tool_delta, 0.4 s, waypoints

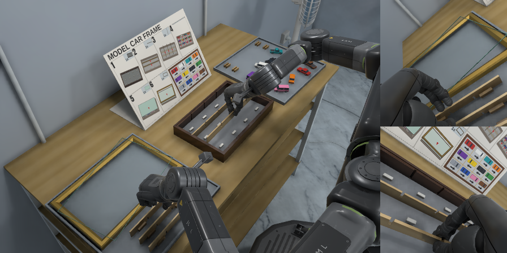R 141 799 871, 3 100 3, -66 0 75, 1, tips 15 36 125, 23 50 126, 7 54 125, -10 41 62, -21 40 56. L -91 775 485, 0 100 1, 80 0 -61, 16, tips 15 -31 124, 23 -62 126, 6 -62 125, -10 -40 66, -22 -39 59. Base. Camera 868, -1 71 71, 100 1 0

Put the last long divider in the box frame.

R502502506500500500499t502507498i500501500m500498499r500500499l500500500 L500500500500500500501t500500500i501500500m500500500r500500499l500500500 B500500500
